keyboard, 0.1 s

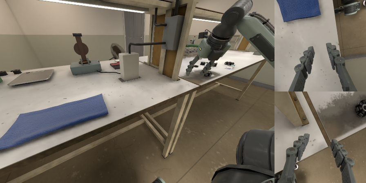R 299 160 450, 9 87 48, 99 -4 -11, 59. L -409 131 70, -5 99 9, 48 10 -87, 34. Head -30 31. Camera 235, 0 52 85, 100 0 0

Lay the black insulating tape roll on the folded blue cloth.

R> d20 w12 i2 e2
